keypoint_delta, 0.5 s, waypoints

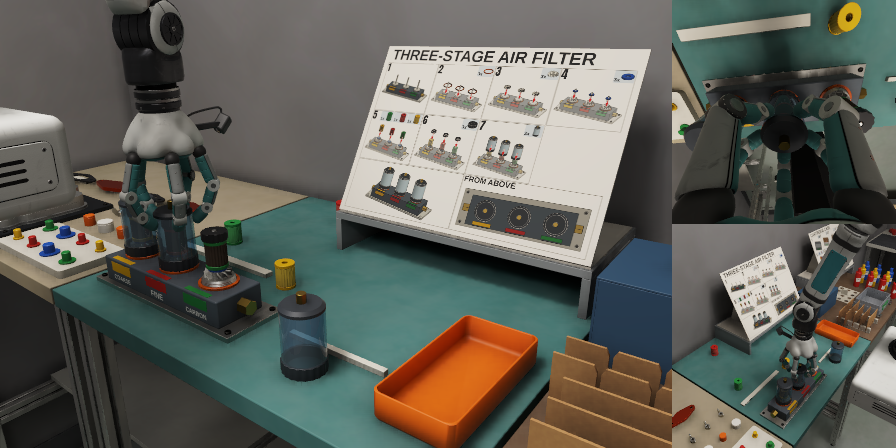R -240 263 797, 0 100 0, -17 0 -99, 49, tips 0 -32 146, 31 -11 146, 19 26 146, -19 26 146, -30 -10 146. Base. Camera 391, -1 33 94, 100 3 0

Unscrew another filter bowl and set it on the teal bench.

R500500499482500486519500515t500513494i479508490m488483491r512483490l518506491 B500500500
